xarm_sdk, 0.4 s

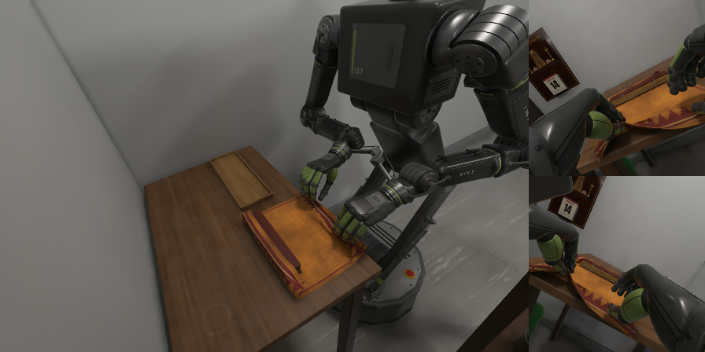R 326 57 45, 56 27 -78, 80 5 60, 23, tips 15 28 124, 21 66 126, 4 66 125, -13 66 121, -28 68 109. L 351 185 39, 52 -20 -83, -85 -4 -52, 0, tips 15 -38 125, 23 -48 125, 4 -47 126, -13 -47 121, -28 -49 109. Base. Camera 652 504 549, -29 -75 -60, -88 45 -14
right.set_servo_cartesian([325.7, 57.4, 45.1, 142.7, -10.6, 101.6])
right.set_gripper_position(205)
right.move_thumb(14.9, 27.9, 124.5)
right.move_index(21.1, 66.1, 125.8)
right.move_middle(3.9, 66.1, 125.3)
right.move_ring(-12.9, 65.9, 121.3)
right.move_little(-27.8, 68.4, 108.9)
left.set_servo_cartesian([351.4, 184.9, 38.8, -148.1, -11.0, -94.2])
left.set_gripper_position(0)
left.move_thumb(14.7, -38.1, 125.3)
left.move_index(23.0, -48.4, 125.1)
left.move_middle(4.1, -47.1, 125.5)
left.move_ring(-12.8, -46.7, 121.5)
left.move_little(-28.0, -49.3, 108.7)
base.move(0.0, 0.0, 0.0)

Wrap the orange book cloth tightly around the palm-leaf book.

right.set_servo_cartesian([309.6, 60.4, 35.2, 138.9, -10.2, 104.3])
right.set_gripper_position(206)
right.move_thumb(14.8, 27.6, 124.5)
right.move_index(21.1, 66.2, 125.8)
right.move_ring(-12.8, 65.9, 121.3)
right.move_little(-27.5, 68.2, 109.7)
left.set_servo_cartesian([351.6, 185.0, 38.7, -148.1, -11.0, -94.2])
left.move_thumb(16.8, -57.2, 118.6)
left.move_index(20.0, -39.3, 121.2)
left.move_middle(4.6, -42.2, 122.8)
left.move_ring(-12.8, -47.5, 121.4)
left.move_little(-27.8, -50.0, 109.1)
